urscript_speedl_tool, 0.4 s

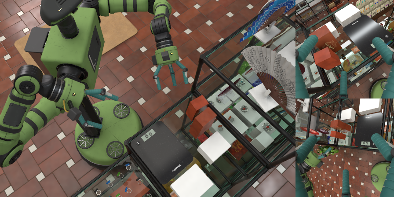R -137 716 309, 80 59 -10, -29 25 -92, 102. L 76 873 463, 21 47 -86, -92 -21 -34, 102. Camera 1077, -2 90 43, 100 3 0

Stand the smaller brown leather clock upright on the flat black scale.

speedl(in_tool([0.000, 0.000, 0.000, 0.00, 0.00, 0.00]), a=5) # right
rq_move(0) # right
speedl(in_tool([-0.034, -0.102, 0.090, 0.44, -0.06, -0.57]), a=5) # left
rq_move(0) # left
